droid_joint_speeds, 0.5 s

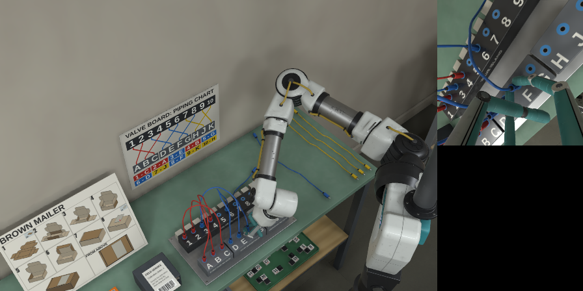R joints 101 25 -122 121 -121 77 132, 451 -97 75, 42 -17 -89, -79 42 -45, 38, tips 0 54 154, 10 5 200, -10 5 200. Torso joints 397. Base. Camera 201 843 1565, 23 -63 -74, -94 -33 -2

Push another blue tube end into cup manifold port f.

[0.00, 0.00, 0.00, 0.00, 0.00, 0.00, 0.00, 0.70, 0.000, 0.000, 0.000, 0.043, 0.011, 0.006, -0.044, 0.010, 0.006, 0.000, 0.000, 0.000, 0.000]
